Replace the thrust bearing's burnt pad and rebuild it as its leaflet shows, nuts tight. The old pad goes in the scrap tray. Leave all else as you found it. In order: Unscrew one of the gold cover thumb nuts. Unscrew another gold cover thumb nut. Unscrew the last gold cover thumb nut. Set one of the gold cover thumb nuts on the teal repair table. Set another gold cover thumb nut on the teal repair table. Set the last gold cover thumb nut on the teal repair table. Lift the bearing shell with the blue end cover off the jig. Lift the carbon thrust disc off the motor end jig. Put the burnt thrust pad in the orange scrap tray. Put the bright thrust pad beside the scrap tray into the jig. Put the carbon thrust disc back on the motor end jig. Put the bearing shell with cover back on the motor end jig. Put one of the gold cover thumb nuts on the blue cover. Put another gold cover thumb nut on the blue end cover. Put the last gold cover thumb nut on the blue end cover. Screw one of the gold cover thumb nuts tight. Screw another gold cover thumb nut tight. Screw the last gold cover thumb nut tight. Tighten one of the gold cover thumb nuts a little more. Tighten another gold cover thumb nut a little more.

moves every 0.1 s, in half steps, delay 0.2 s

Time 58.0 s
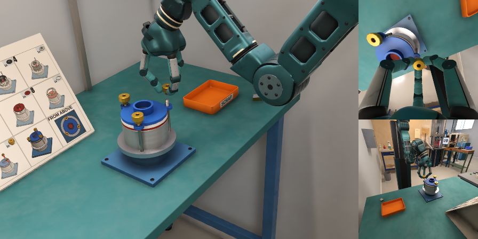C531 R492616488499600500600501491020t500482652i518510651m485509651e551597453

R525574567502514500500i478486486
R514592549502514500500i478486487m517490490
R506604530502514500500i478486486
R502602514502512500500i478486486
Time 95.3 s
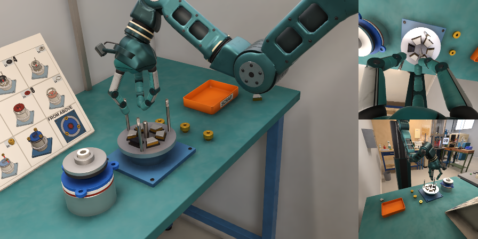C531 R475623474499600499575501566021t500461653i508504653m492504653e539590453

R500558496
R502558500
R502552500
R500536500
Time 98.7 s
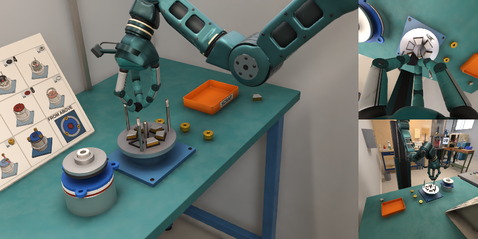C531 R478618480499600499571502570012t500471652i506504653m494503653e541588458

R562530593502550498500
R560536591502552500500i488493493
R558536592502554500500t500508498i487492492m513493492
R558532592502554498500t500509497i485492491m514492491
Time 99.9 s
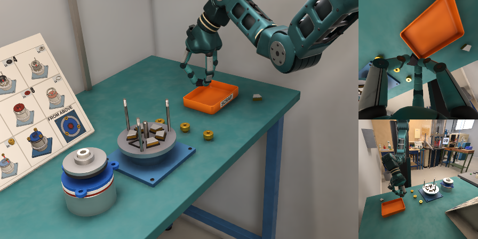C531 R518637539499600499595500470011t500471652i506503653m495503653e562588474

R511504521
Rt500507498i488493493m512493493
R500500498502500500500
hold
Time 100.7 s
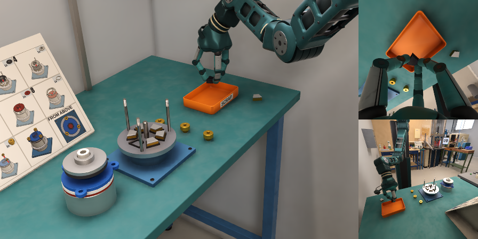C531 R522639545500600500593501463012t500471652i506504654m494503653e563587477

R501552512i487492492m513493492
R500542504t500509497i485492491m514492491
R500538500t500510497i484491490m516491490
R502534498t500507497i488493492m512493492
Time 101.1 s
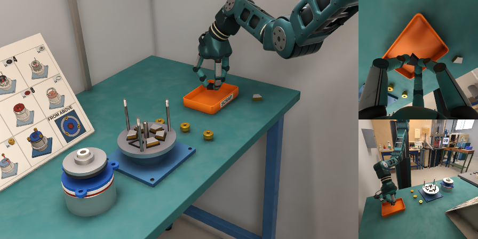C531 R522647547500600500593500463012t500471652i506504653m494503653e563585479

R500524500
R500514500t500507498
R500506500
hold
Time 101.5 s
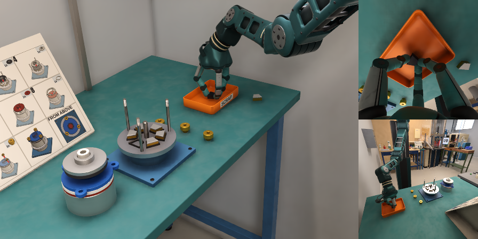C531 R523654547500600500593500463012t500471652i506503653m494503653e563584480

hold
hold
Rt500494500i502501500m498501500
Rt500495499
Rt500496498i501501499
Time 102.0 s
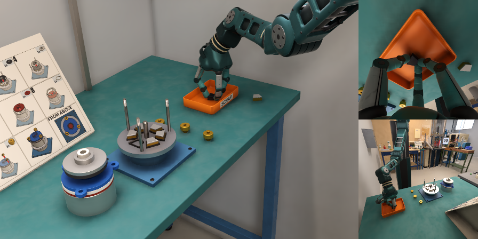C531 R523654547500600500593501463012t500471652i506504653m494503653e563584479

Rt500494499m500500499
Rt500496501
Rt500498501
hold
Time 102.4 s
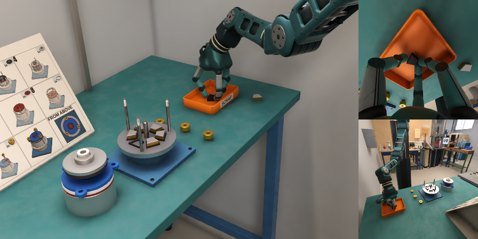C531 R523654547500600500593501463020t500462652i508505653m492504653e563584479

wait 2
R502500500t500508501i517510500m482510500
R506492499t500502501i522513500m477513500
R504464500t500499500i521512500m478512500
R508436501
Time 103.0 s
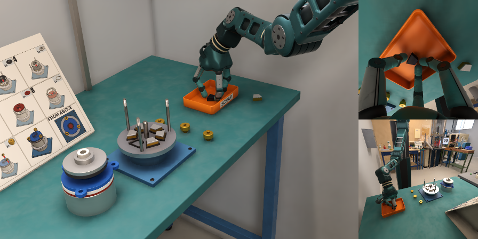C531 R523653547499600500593501463041t500467653i523513653m477513653e563585479

R535438504500502500500
R568458510498506498500
R587478517496510499500
R590490523496512500500
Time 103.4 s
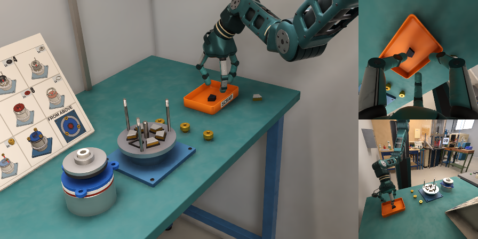C531 R530642547500600501592501461056t500464652i531518653m469518653e567587478

R583498520498510500500
R573500517500508498500
R554500509
R537500505
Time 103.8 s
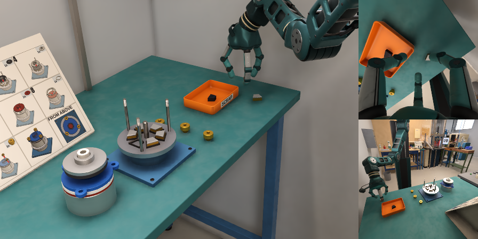C531 R547641551499600499589500455056t500464652i531518653m468518653e575588479

R519500504500502500500
R506500501
hold
hold
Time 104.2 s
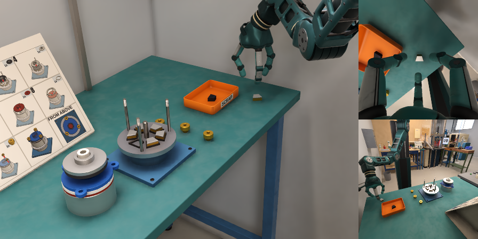C531 R552641552500600499588500453056t500464652i531518653m468518653e577588479

hold
Rt500520501i488493502m498501500
Rt500516503i489494503
Rt500518502i489494503
Rt500515499i486492499
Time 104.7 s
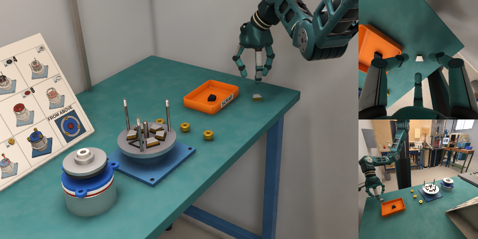C531 R552641552500600499588500453043t500477654i524514655m467519653e577588479

Ri485492497
Rt500507498
hold
hold
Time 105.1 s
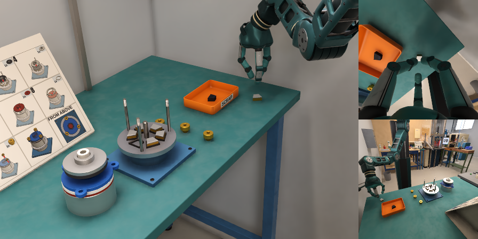C531 R552641552500600499588500453022t500491653i510505653m467519653e577588479

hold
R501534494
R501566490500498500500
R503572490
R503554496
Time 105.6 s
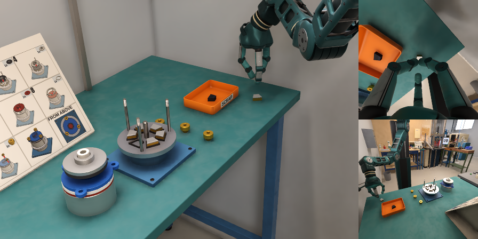C531 R552646551500600499588500453021t500492653i508505653m467519653e577589478

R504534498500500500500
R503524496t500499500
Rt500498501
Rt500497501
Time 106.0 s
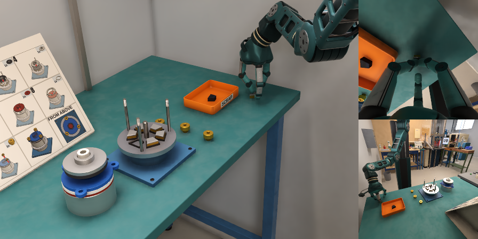C531 R553653551499600500589501454019t500493652i507504652m467519653e577588479

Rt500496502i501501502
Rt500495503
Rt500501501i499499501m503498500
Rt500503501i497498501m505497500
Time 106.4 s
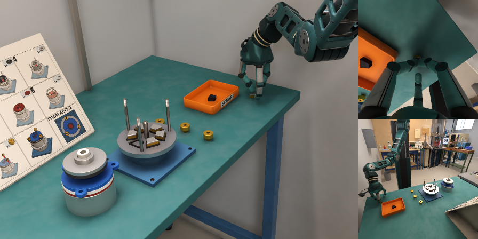C531 R553653551499600500589501454019t500492652i506504652m467519653e577588479

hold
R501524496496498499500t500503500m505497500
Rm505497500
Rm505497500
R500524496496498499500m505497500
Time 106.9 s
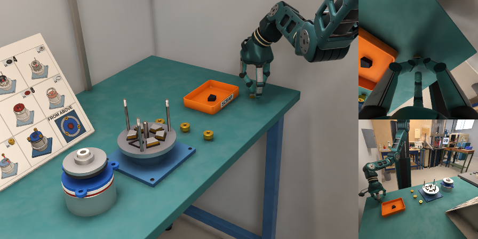C531 R553653551499600500589501455014t500493653i506503653m472516653e577588479

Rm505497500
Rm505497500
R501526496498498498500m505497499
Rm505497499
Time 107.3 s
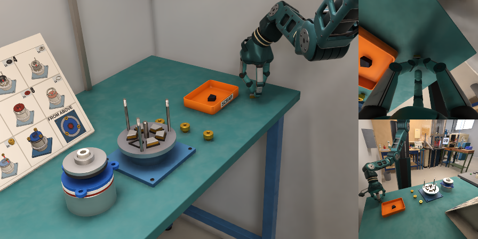C531 R553653551499600500589501455009t500493653i506503653m478513653e577588479

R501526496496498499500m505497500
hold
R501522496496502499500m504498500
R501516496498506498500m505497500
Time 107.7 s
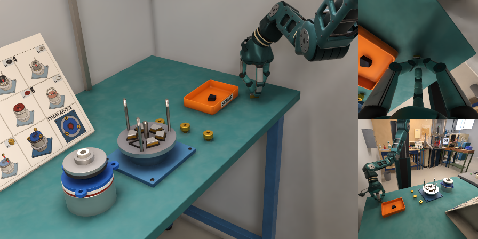C531 R553653551499600500590501456005t500493653i506503653m484509652e577588479

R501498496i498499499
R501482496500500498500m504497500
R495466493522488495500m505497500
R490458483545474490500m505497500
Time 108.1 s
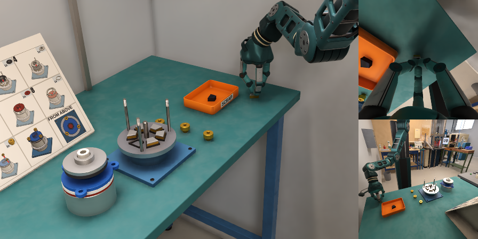C531 R553652551500600499589500454002t500493654i507504654m488507653e578589477

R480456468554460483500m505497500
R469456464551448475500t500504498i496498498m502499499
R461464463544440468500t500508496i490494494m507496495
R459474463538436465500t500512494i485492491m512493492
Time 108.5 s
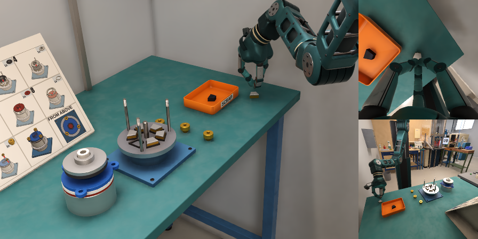C531 R550644548505595529597503474000t500493654i507504654m492505654e577600461

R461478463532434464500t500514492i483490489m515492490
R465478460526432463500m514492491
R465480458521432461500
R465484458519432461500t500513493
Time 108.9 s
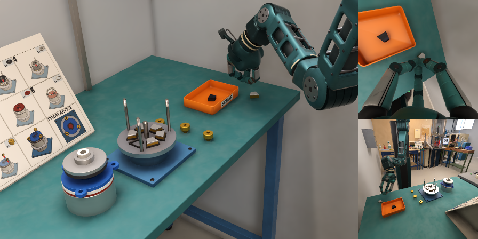C531 R541637540507581558594475523000t500494653i506503653m493504652e575604450

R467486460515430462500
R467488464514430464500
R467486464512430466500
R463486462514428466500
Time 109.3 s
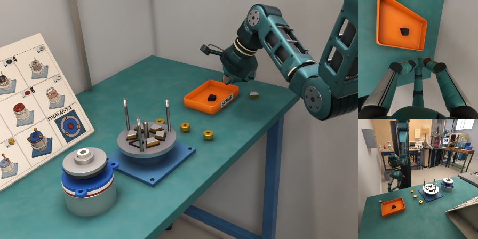C531 R534633532495572569562448559000t500494653i506503653m493504652e574605446

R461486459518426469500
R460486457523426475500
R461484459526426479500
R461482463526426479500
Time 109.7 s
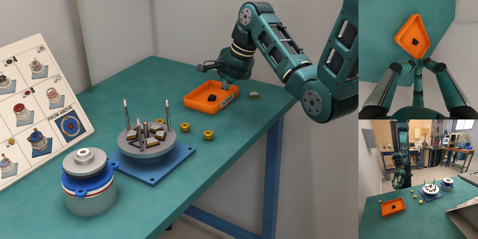C531 R526631524477567570519432571000t500494653i506503653m493504652e573606443

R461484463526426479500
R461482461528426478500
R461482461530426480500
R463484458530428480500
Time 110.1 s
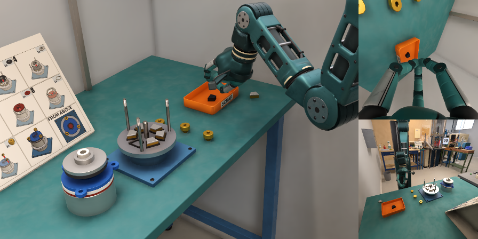C531 R517626515448560561468420551000t500494653i506503653m493504652e574607439

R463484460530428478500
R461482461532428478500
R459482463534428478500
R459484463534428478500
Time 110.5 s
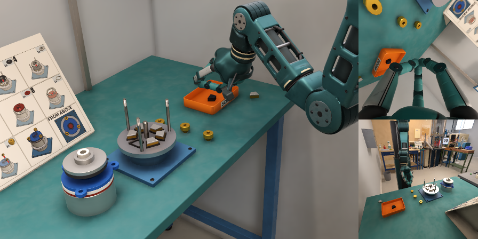C531 R508623506430558541439421508000t500494653i506503653m493504652e573607438

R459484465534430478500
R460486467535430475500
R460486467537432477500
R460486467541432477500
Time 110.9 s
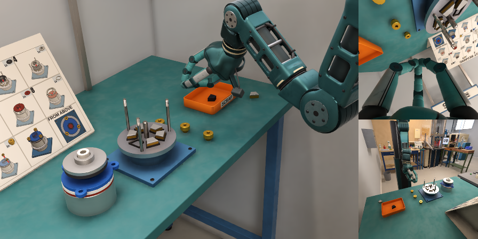C531 R499619499425564518436436458000t500494653i506503653m493504652e570606439

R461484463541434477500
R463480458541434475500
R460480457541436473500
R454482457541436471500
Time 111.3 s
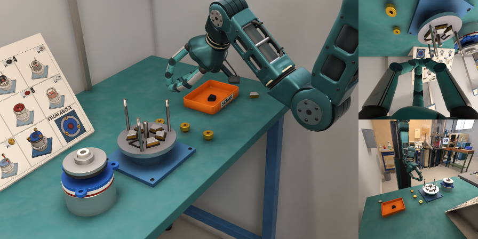C531 R491616491432574503458465417000t500494653i506503653m493504652e565605439

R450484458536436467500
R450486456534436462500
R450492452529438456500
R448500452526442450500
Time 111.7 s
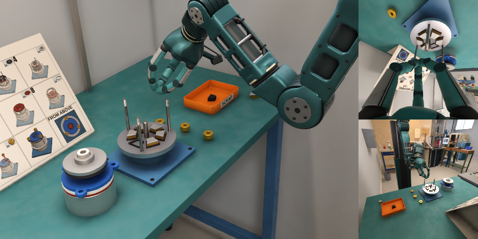C531 R482613481452588498496496400000t500494653i506503653m493504652e555602440

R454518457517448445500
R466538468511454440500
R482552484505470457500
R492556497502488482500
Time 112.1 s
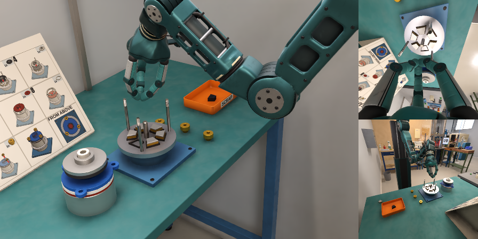C531 R474616474485599498531503405000t500494653i506503653m493504652e539594439

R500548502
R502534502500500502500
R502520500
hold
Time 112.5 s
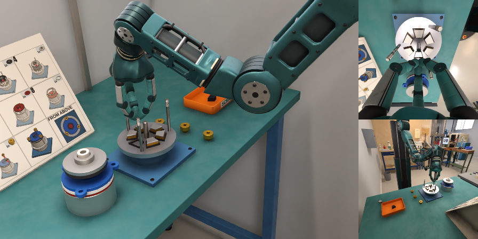C531 R473627473499600499540499408000t500494653i506503653m493504652e538594438

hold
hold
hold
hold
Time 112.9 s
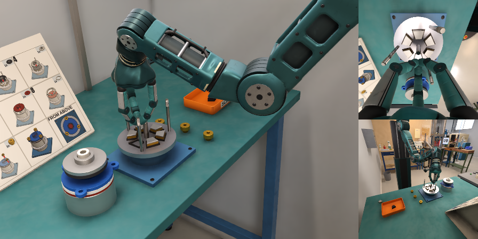C531 R473628472499600499540499408000t500494653i506503653m493504652e539594438

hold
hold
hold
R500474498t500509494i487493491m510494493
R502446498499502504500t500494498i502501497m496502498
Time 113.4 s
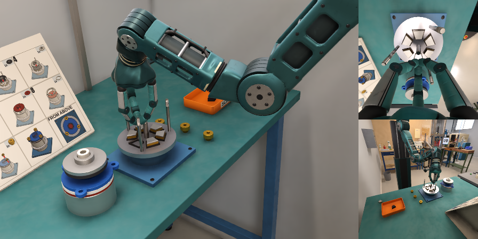C531 R473628472499600499540500408000t500494653i506503653m493504652e539594438

R504434503497516527500t500477499i519511499m481511500
R514440512494532551500t500475500i525515500m476514501
R529450523488544562500t500477501
R540460533481550561500
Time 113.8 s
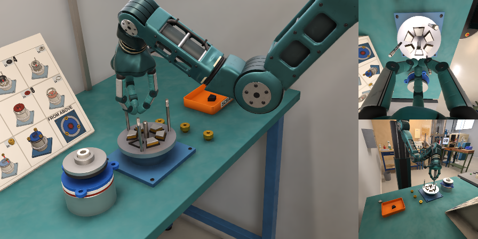C531 R473618473487599499533503406019t500480652i514508652m484509651e542596439

R546478543474554552500
R548494546469558544500
R546506547465560539500
R544512543462562533500
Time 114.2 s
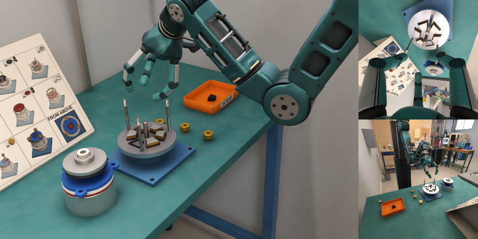C531 R481610481444583499491492401055t500464653i531518652m469518652e557603439

R541516541459562529500
R539518539459562527500
R537520540457564526500
R535518538456564522500
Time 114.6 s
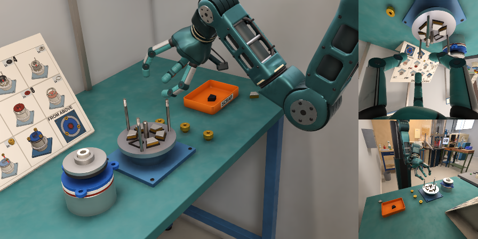C531 R489613489429570505459464416056t500464653i531518653m469518652e566605439

R533518536458564521500
R533518536461566523500
R535518536463568523500
R537518536465568523500
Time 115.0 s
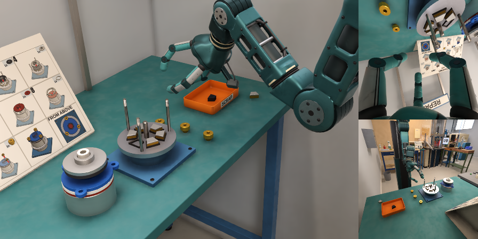C531 R496616497423560520438435456056t500464653i531518653m469518652e570606439

R537516538466570522500
R537516538468570522500
R537516538468570522500
R537516536468572522500
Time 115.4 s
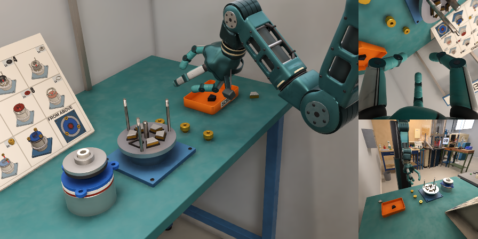C531 R504619505429555543441419506056t500464653i531518653m469518652e572607438

R537514540470572522500
R537514542470572522500
R535516542472572522500
R533518540472572522500
